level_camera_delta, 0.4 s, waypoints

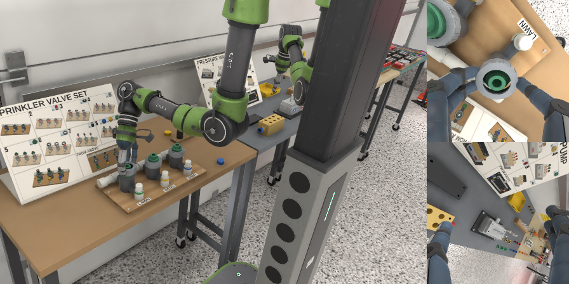R 332 531 1570, -8 71 70, -8 -71 70, 126, tips 0 -75 146, 12 74 147, -12 74 147. L -209 687 971, 0 100 0, -9 0 -100, 49, tips 0 33 145, 12 -34 147, -12 -34 147. Camera 792, 5 50 86, 99 -11 0

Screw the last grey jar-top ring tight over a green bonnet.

R500500500i500500500m500500500 L501506499500494500485t500486497i500512498m500512498
